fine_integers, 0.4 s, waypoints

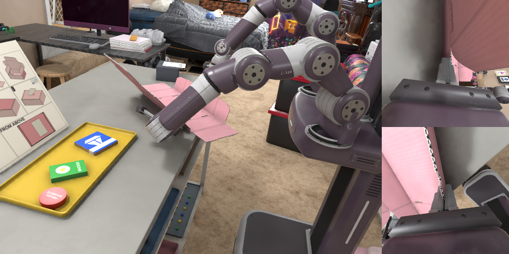R 484 -78 834, 18 22 -96, -62 -74 -28, 7. L 545 158 844, 15 -93 -34, -49 -37 79, 0. Base. Camera 287 980 1283, 20 -86 -47, -96 -27 10
48354,-7821,83422,-26958,9783,-1348,693,54530,15751,84384,19123,-3997,4894,0,0,0,0

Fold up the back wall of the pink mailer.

48363,-7794,83422,-26962,9776,-1332,6,54473,14920,84356,18196,-6192,5240,0,0,3,1
